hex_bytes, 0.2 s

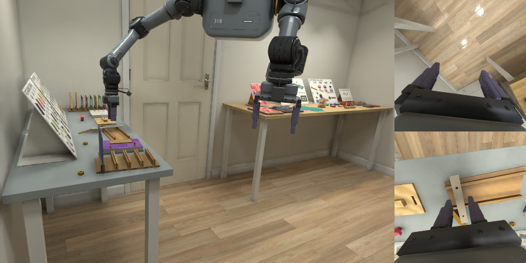R -435 325 1352, -1 100 -3, 55 -2 -84, 37. L 229 169 717, 0 100 0, 95 0 -31, 94. Base. Camera 397, 2 27 96, 100 -6 0

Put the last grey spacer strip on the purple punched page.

7FC7DB81C82882A7D79B4800800800800800800000800800800
